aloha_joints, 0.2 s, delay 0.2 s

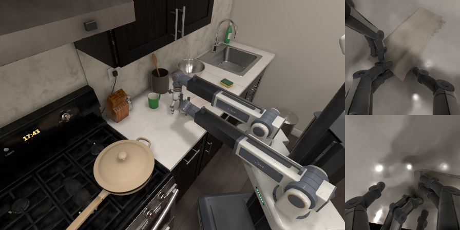R joints 48 91 173 10 -99 89, 450 -560 28, 2 22 -97, -72 -67 -17, 73, tips 0 -46 146, 12 44 147, -12 44 147. L joints -56 86 249 35 -63 27, 373 -534 23, -21 -61 -76, -94 33 -1, 39, tips 0 29 145, 12 -27 147, -12 -27 147. Torso joints 665. Camera 610 447 952, -9 -71 -69, -99 11 2
[-0.977, 1.494, 0.249, 0.617, -1.103, 0.464, 0.31, 0.000, 0.029, 0.145, 0.012, -0.027, 0.147, -0.012, -0.027, 0.147, 0.844, 1.581, 0.173, 0.168, -1.732, 1.547, 0.58, 0.000, -0.046, 0.146, 0.012, 0.044, 0.147, -0.012, 0.044, 0.147, 0.665]

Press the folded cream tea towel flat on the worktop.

[-0.976, 1.488, 0.251, 0.620, -1.108, 0.468, 0.31, 0.000, 0.028, 0.145, 0.012, -0.027, 0.147, -0.012, -0.027, 0.147, 0.844, 1.589, 0.175, 0.172, -1.741, 1.548, 0.58, 0.000, -0.046, 0.146, 0.012, 0.044, 0.146, -0.012, 0.045, 0.147, 0.665]
